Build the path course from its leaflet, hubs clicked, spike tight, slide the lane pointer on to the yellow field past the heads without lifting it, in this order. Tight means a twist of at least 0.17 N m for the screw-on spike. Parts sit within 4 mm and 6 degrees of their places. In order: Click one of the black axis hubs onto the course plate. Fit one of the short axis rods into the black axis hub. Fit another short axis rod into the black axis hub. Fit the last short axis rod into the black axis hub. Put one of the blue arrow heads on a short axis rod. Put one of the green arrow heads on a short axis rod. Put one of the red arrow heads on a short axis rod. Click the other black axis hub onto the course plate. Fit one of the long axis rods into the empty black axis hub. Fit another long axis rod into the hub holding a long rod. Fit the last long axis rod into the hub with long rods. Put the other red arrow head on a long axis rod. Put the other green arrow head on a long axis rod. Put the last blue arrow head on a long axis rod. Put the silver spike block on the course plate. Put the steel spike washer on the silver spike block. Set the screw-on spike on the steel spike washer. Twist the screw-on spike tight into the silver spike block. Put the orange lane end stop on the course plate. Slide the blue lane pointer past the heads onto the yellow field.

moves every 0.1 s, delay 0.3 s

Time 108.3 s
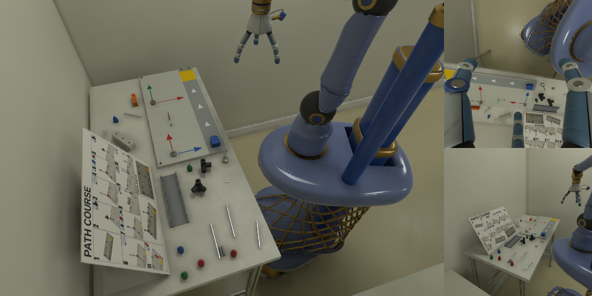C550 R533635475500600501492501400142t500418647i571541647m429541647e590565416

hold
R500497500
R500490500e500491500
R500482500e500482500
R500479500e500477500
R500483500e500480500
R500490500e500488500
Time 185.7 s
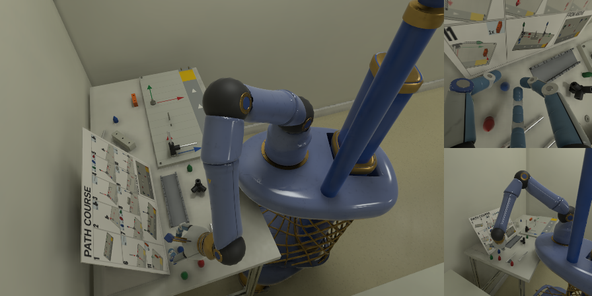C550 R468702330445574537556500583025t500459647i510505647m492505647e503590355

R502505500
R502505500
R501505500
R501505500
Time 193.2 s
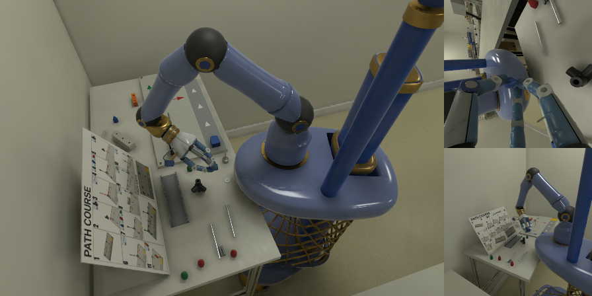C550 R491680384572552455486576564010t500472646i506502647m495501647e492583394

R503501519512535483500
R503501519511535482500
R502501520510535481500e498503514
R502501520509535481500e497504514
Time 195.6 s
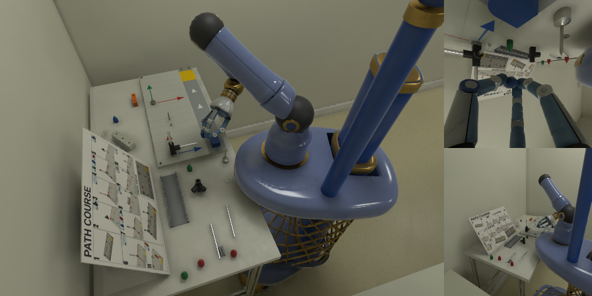C550 R487686425446545428551450430011t500471646i506502647m495501647e492593431

R497507499499504498500t500509497i485493491m515493491
R499504499t500507497i487494492m513494492
hold
hold
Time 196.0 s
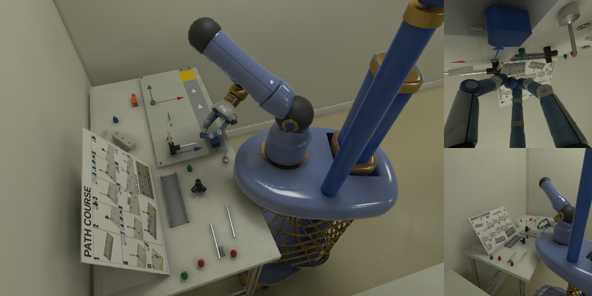C550 R485691427437545437531441426011t500472646i506502647m495501647e490597434

Rt500507498
hold
hold
hold
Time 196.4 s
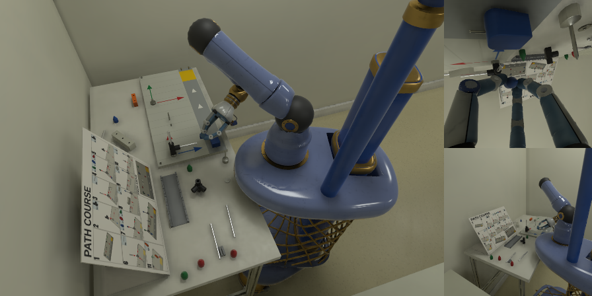C550 R485692427437546437531441426011t500471646i506502647m495501647e490597434

hold
R499501500
R499503501500498499500
R499504501500497499500
R498505501501497499500
R498505501501497499500
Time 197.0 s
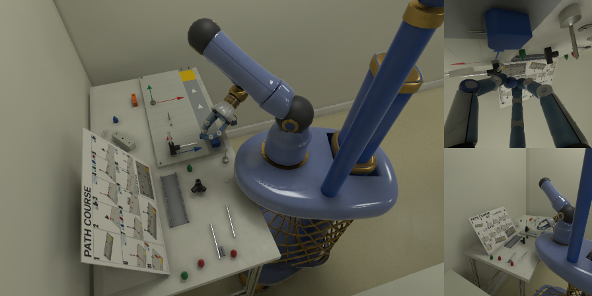C550 R485692427437546437531441426011t500471646i506501647m495501647e490598434

R498505501500497499500
R498505501500497499500
R498505500501497498500
R499505500501497498500
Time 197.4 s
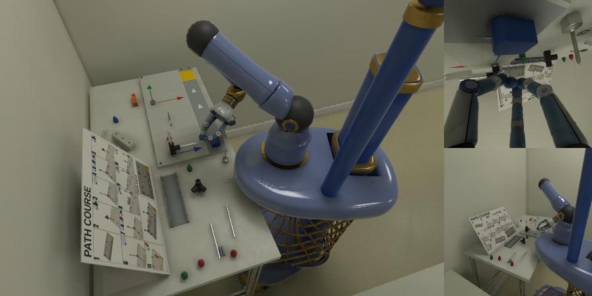C550 R484694428441547434534441427011t500471646i506501647m495501647e488599433

R499505501501497499500
R499505501
R499505500500499500500
R499506500
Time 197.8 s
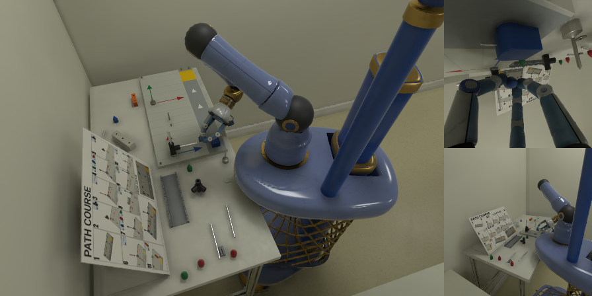C550 R483697428445549432536440428011t500471646i506501647m495501647e487601433

R499506501
R500505501
R500505501
R499504500
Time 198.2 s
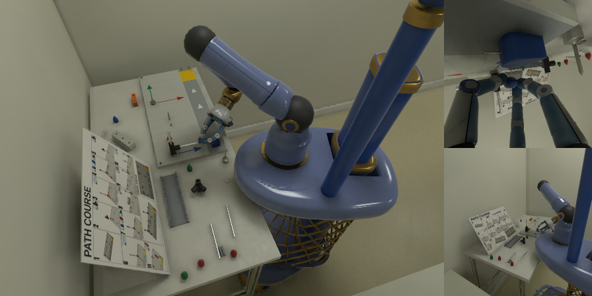C550 R483699428446549431537440429011t500471646i506501647m495501647e486603434

hold
R498500499
R498500499
R497500499
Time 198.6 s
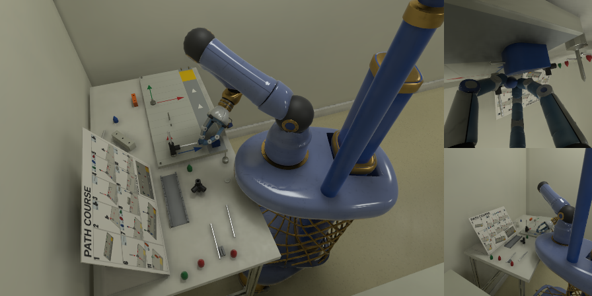C550 R483701428446549431537440429011t500471646i506501647m495501647e486604434

R497500499
R497500499
R497499499
hold
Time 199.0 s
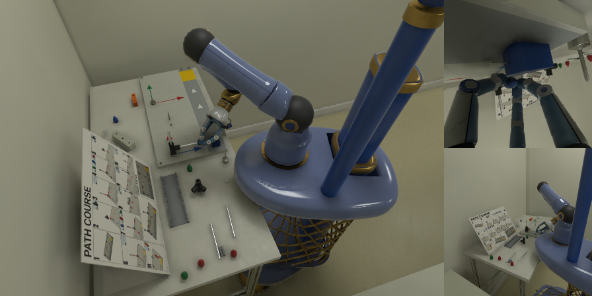C550 R482701428446549431537440429011t500471646i506501647m495501647e486604434

hold
R500500500
hold
hold
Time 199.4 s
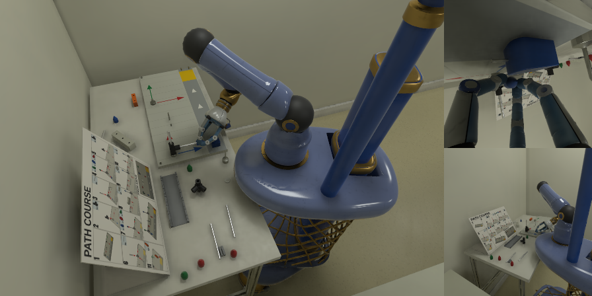C550 R481701427446549431537440429011t500471646i506501647m495501647e486604433

R499500500
R498500499
R496500499
R495500499
R496499499
R496499499
R497500499
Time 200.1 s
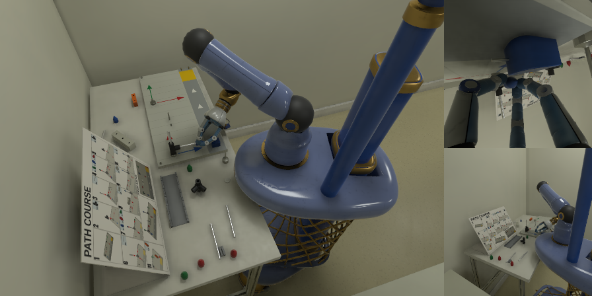C550 R480701427446549431537440429011t500471646i506502647m495501647e486604433

R497500499e497502496
R498500499
R498500499
hold
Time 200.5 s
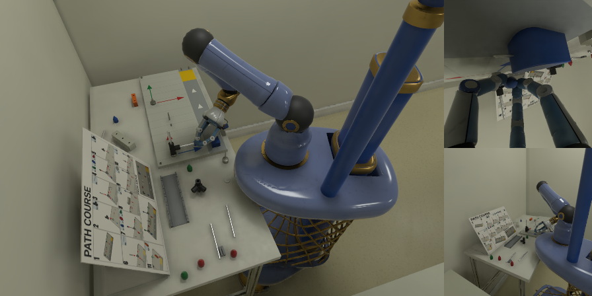C550 R478701427446549431537440429011t500471646i506502647m495501647e485603431

R499500500
hold
Rt500508498i486494492m514494492
Rt500509497i484493490m515493490
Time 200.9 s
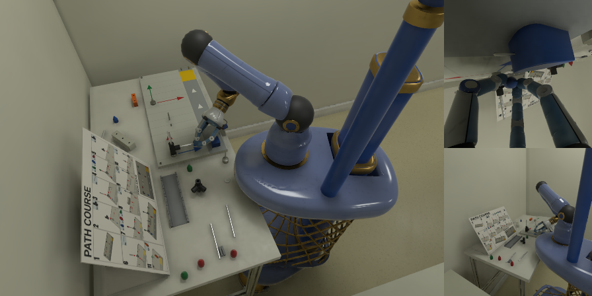C550 R478701426446549431537440429011t500471646i506502647m495501647e485604431

Rt500505499i492496496m508496496
Rt500499500i500499500m500499500
Ri501500500m499500500
Rt500498500i501501500m499501500
Rt500498500i502501500m497501500
Rt500497500i502501500
Rt500492500i510506499m489506499
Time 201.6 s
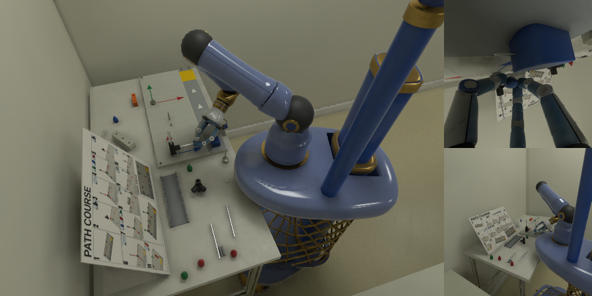C550 R477701426446549431537440429014t500470646i508503648m494502647e485604431

Rt500487500i518512499m481512499
Rt500483500i523515499m476515499
Rt500486500i520513499m479513500
Rt500493500i513508500m487508500
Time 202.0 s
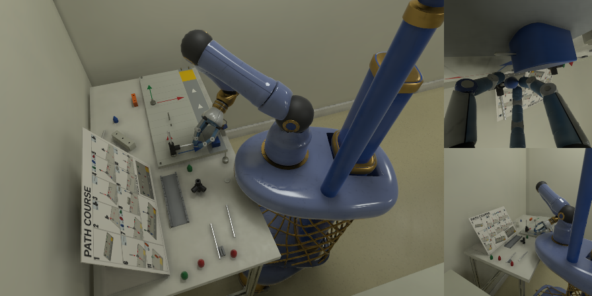C550 R477701426446549431537440429033t500461646i516508647m485507646e485604431

Rt500499500i506504500
Rt500502500
Rt500504500
R500498502t500504500
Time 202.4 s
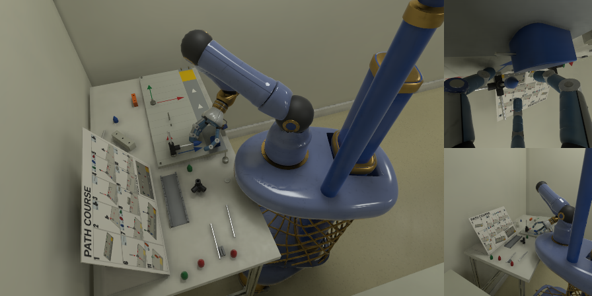C550 R477701426446549431537440429072t500449646i535520647m465520646e485604431

R499496505t500505500
R501488507500497500500t500505500
R505477506501493501500t500505500
R512467496502485502500t500504500
R520461479503477504500
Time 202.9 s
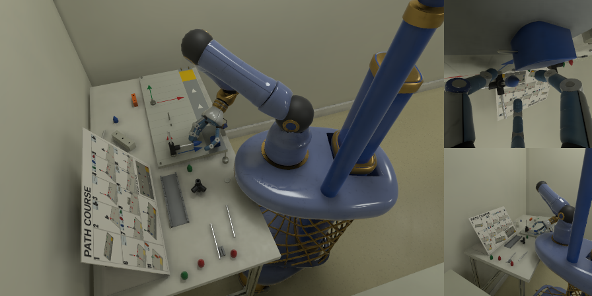C550 R477700428446549431537440429069t500454647i535520647m464520646e486602431

R524461468504471505500
R525462464504468506500e517465462
R523466464504465507500
R520470463504464508500
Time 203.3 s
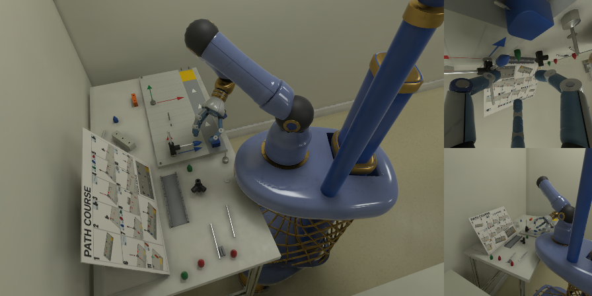C550 R484686423462550422556445438066t500459647i535521647m464520646e491589422

R516474461503464509500
R514478460502465510500
R511481459502464511500
R508484458502464511500
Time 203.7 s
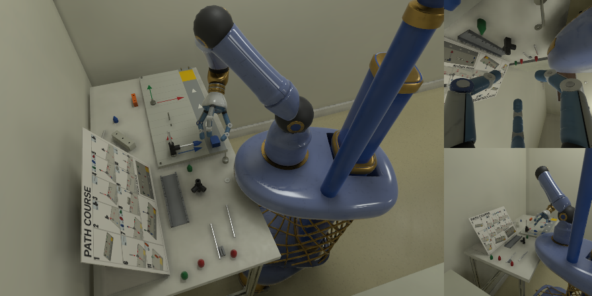C550 R493672408497555416584457468066t500459647i535521647m464520646e501575406

R505488457502464512500
R504491457501464512500
R503493457500464513500
R501495457499465513500
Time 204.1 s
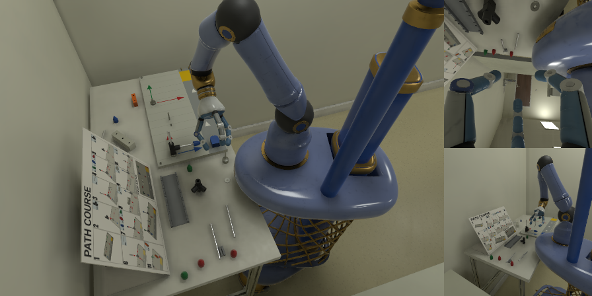C550 R498665391529560426595471514066t500459647i535521647m464520646e515565394

R499497457498465514500
R498499457497464514500
R497501457497464515500
R496502456496464515500
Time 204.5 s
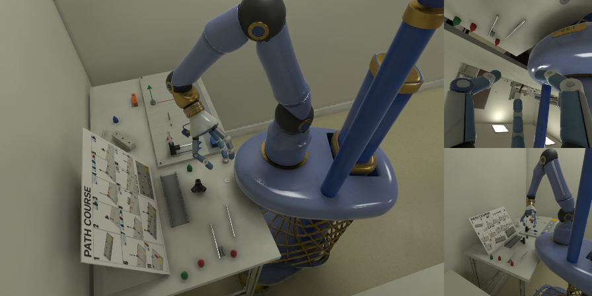C550 R499663373551569448579488561066t500459647i535521647m464520646e523563387

R494504456495463515500
R492507456495463515500
R490510457495463515500e501508474
R488513458494463515500e501509473
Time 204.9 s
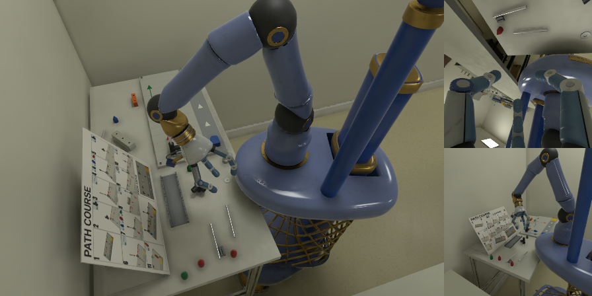C550 R498664356556579475537504593066t500459647i535521647m464520646e525563379

R486517459493462515500
R483521460492462516500
R479526462492462516500
R475531464491462516500
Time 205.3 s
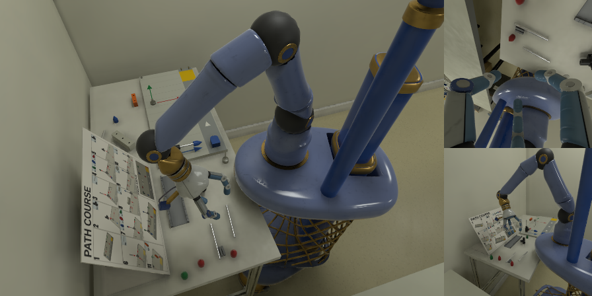C550 R493668338546589497481513597066t500459647i535521647m464520646e524568367

R472535465491463515500
R470538466491464515500
R471540469491467514500
R473541474492472513500
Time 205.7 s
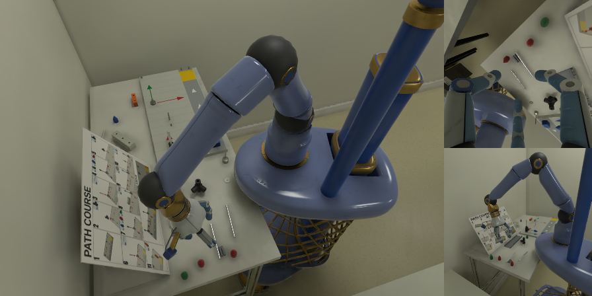C550 R483680322523597507429512570066t500459647i535521647m464520646e521575357

R480535482494480509500
R491524493496490505500
R497513500498497503500
R499506503
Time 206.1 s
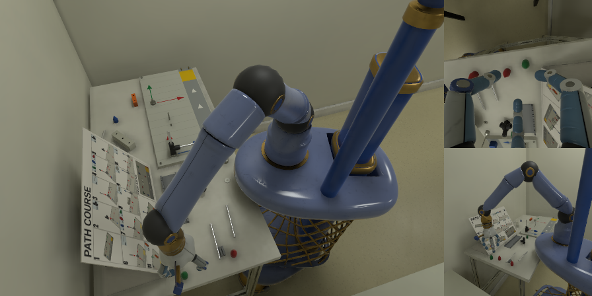C550 R471696309504600503405503530066t500459647i535521647m464520646e515584349

hold
hold
hold
hold
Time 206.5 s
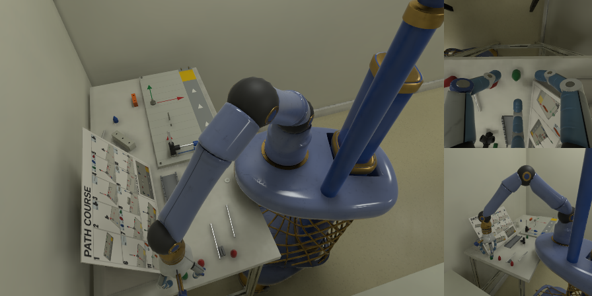C550 R469702308500600500403500525066t500459647i535521647m464520646e514585349

hold
hold
R501506501t500506500i495497500m505498500
R502512501500499500500t500511500i490494500m510495500
R503514501t500512500i489494500m510494500
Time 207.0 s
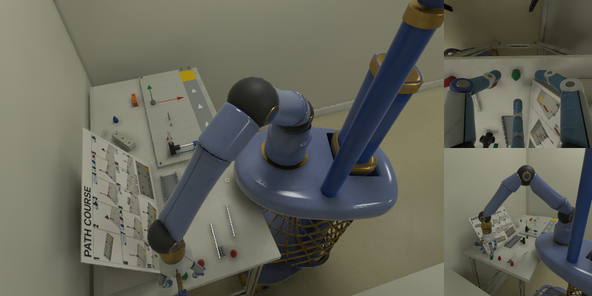C550 R469702308500600500403500525066t500459647i535521647m464520646e514585349

R502513501t500511500i490494500m510494500
R501512500t500504499i495497499m504497499
R500511500t500501500i498499500m501499500
R500509500t500501500i498499500m501499500
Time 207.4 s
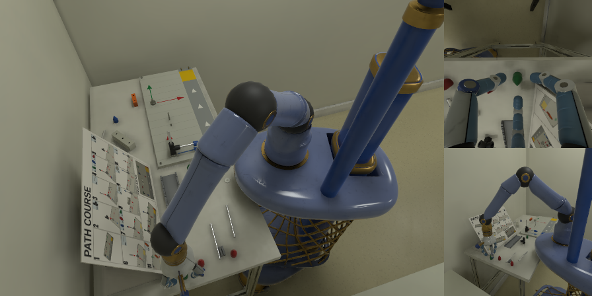C550 R470707309500600500403500524042t500472647i525515647m474515647e513587347

R500507501t500507498i492495497m508496497
Rt500501500i499499500m501500500
Rt500502499i497498499m503499499
Rt500498502i503502502m498501502
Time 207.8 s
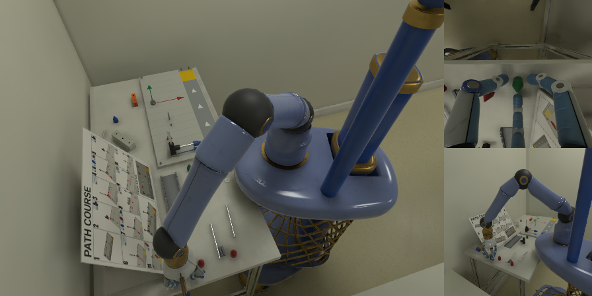C550 R470711308500600500403500524033t500475646i521512646m478512646e512589346

R500500500t500499501
Rt500500501i499500501m500500501
Rt500505500i496497500m504498500
Ri495497500m504497500
Rt500505500i495497500m504497500
Rt500505500i495497500m504497500
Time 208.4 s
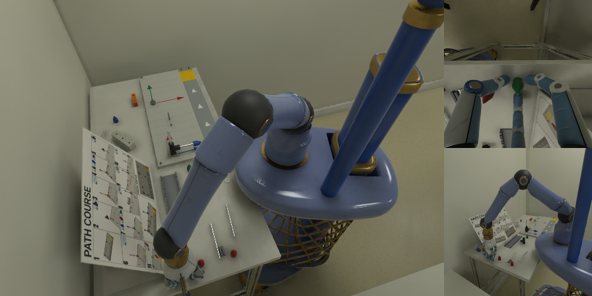C550 R470711309500600500403500524030t500477647i519511647m480512647e512589346

Rt500505500i495497500m504498500
Rt500505500i495497500m505498500
Rt500500499i499499500m505498500
Rt500504498i494497497m505497498
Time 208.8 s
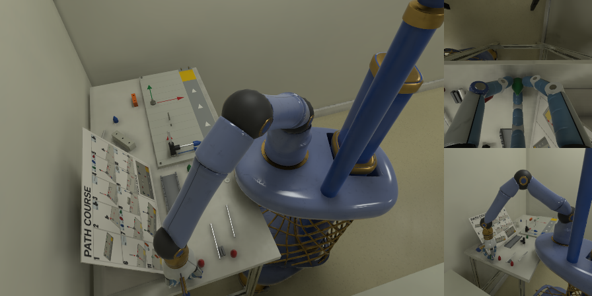C550 R470711309500600500403500524018t500483647i514508647m484509647e512589346

Rt500509496i488493493m510494494
Rt500513494i484491490m513492491
Rt500510495i487492492m511494493
Ri488492493
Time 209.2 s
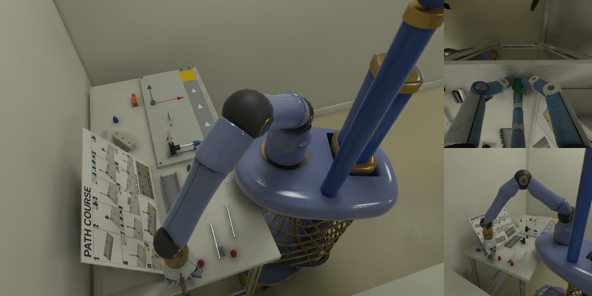C550 R470711309500600500403500524015t500484647i513507647m486508647e512589346

Rt500509496
hold
hold
R500495500
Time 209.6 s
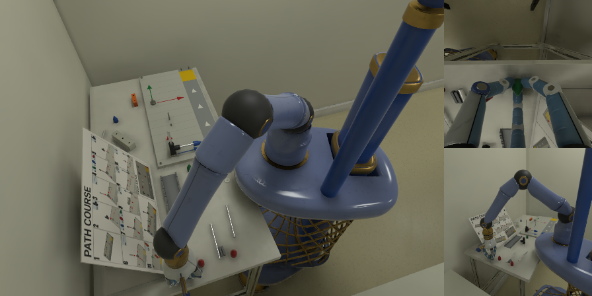C550 R470711309500600500403500524014t500484646i512507647m486508646e512589346

R500490502
R499480510500502500500
R496472522500504500500
R493471538500508500500
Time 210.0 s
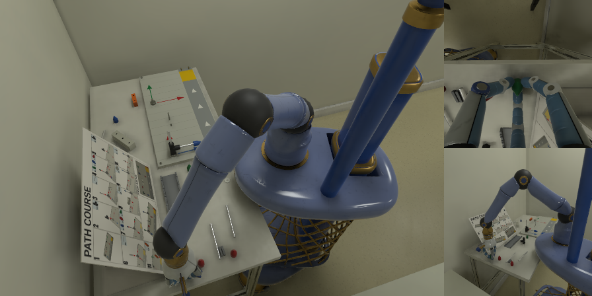C550 R470709309500600500403500524014t500484646i512507647m486507646e512588347

R492475551500511499500t500511495i487491492m512494494
R491478557500513499500t500512495i485490491m514493493
R491478558500515500500t500513494i484489490m515492492
R491479558501516500500
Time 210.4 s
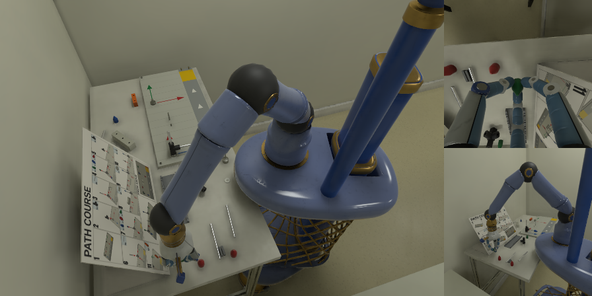C550 R468698323500600500406500534014t500484646i512507647m486507646e515578357

R490479558501517499500
R490479558501518499500
R491479558501518500500
R491479558501519500500
